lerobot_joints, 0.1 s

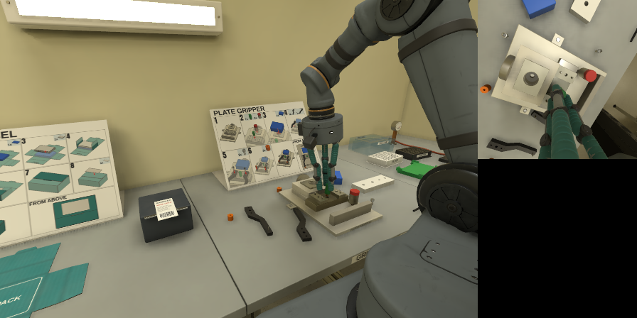R joints 73 -71 21 104 -28 68 2, 438 -207 922, -4 -14 -99, -30 -94 15, 19. Torso joints 683. Base. Camera -20 238 1222, 88 -34 -34, -38 -93 -4
{"j1.pos": 73.4, "j2.pos": -70.7, "j3.pos": 20.5, "j4.pos": 103.8, "j5.pos": -28.2, "j6.pos": 68.1, "j7.pos": 1.5, "grip.pos": 15, "t1.pos": 683.0, "forward.pos": 0.0, "left.pos": 0.0, "turn_left.pos": 0.0}

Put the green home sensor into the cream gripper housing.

{"j1.pos": 71.9, "j2.pos": -71.2, "j3.pos": 20.9, "j4.pos": 103.9, "j5.pos": -31.4, "j6.pos": 69.3, "j7.pos": 4.6, "grip.pos": 12, "t1.pos": 683.0, "forward.pos": 0.1, "left.pos": 0.0, "turn_left.pos": 0.0}
